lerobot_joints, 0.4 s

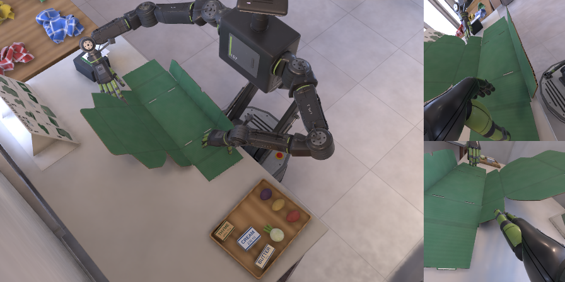R joints 55 59 -54 52 115 -90 -72, 453 -430 797, -27 16 -95, 44 90 3, 30, tips 55 104 74, 27 144 97, 4 154 102, -18 145 97, -40 123 85. L joints 96 58 -114 125 90 -38 -15, 359 133 827, -1 3 -100, -24 97 4, 88, tips 15 5 125, 21 -98 125, 4 -98 127, -13 -99 121, -28 -98 106. Torso joints 348. Base. Camera 1056 772 2506, -36 -35 -87, -71 70 1
{"right_j1.pos": 54.9, "right_j2.pos": 59.1, "right_j3.pos": -53.6, "right_j4.pos": 52.1, "right_j5.pos": 114.9, "right_j6.pos": -90.3, "right_j7.pos": -71.7, "right_grip.pos": 31, "right_thumb_x.pos": 55.4, "right_thumb_y.pos": 104.0, "right_thumb_z.pos": 74.2, "right_index_x.pos": 27.4, "right_index_y.pos": 143.6, "right_index_z.pos": 97.1, "right_middle_x.pos": 4.3, "right_middle_y.pos": 153.6, "right_middle_z.pos": 101.8, "right_ring_x.pos": -17.7, "right_ring_y.pos": 144.7, "right_ring_z.pos": 97.4, "right_little_x.pos": -40.1, "right_little_y.pos": 122.5, "right_little_z.pos": 85.1, "left_j1.pos": 96.2, "left_j2.pos": 58.3, "left_j3.pos": -114.4, "left_j4.pos": 124.6, "left_j5.pos": 90.3, "left_j6.pos": -38.1, "left_j7.pos": -14.7, "left_grip.pos": 92, "left_thumb_x.pos": 15.0, "left_thumb_y.pos": 5.3, "left_thumb_z.pos": 124.6, "left_index_x.pos": 21.4, "left_index_y.pos": -98.3, "left_index_z.pos": 124.9, "left_middle_x.pos": 4.1, "left_middle_y.pos": -98.0, "left_middle_z.pos": 126.7, "left_ring_x.pos": -12.5, "left_ring_y.pos": -99.2, "left_ring_z.pos": 121.4, "left_little_x.pos": -27.8, "left_little_y.pos": -97.5, "left_little_z.pos": 105.9, "t1.pos": 348.3, "forward.pos": 0.0, "left.pos": 0.0, "turn_left.pos": 0.0}

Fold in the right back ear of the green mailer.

{"right_j1.pos": 55.2, "right_j2.pos": 59.3, "right_j3.pos": -54.3, "right_j4.pos": 52.1, "right_j5.pos": 115.4, "right_j6.pos": -90.0, "right_j7.pos": -72.0, "right_grip.pos": 30, "right_thumb_x.pos": 54.6, "right_thumb_y.pos": 104.4, "right_thumb_z.pos": 74.4, "right_index_x.pos": 26.6, "right_index_y.pos": 143.3, "right_index_z.pos": 96.4, "right_middle_x.pos": 4.4, "right_middle_y.pos": 152.9, "right_middle_z.pos": 101.8, "right_ring_x.pos": -17.8, "right_ring_y.pos": 144.5, "right_ring_z.pos": 97.5, "right_little_x.pos": -40.0, "right_little_y.pos": 122.5, "right_little_z.pos": 85.1, "left_j1.pos": 94.2, "left_j2.pos": 44.6, "left_j3.pos": -110.3, "left_j4.pos": 126.1, "left_j5.pos": 71.7, "left_j6.pos": -38.8, "left_j7.pos": 16.6, "left_grip.pos": 92, "left_thumb_x.pos": 14.8, "left_thumb_y.pos": 5.1, "left_thumb_z.pos": 124.8, "left_index_x.pos": 21.4, "left_index_y.pos": -98.3, "left_index_z.pos": 124.9, "left_middle_x.pos": 4.4, "left_middle_y.pos": -98.7, "left_middle_z.pos": 125.6, "left_ring_x.pos": -12.5, "left_ring_y.pos": -99.2, "left_ring_z.pos": 121.8, "left_little_x.pos": -28.0, "left_little_y.pos": -99.1, "left_little_z.pos": 105.6, "t1.pos": 348.6, "forward.pos": 0.0, "left.pos": -0.1, "turn_left.pos": 0.0}
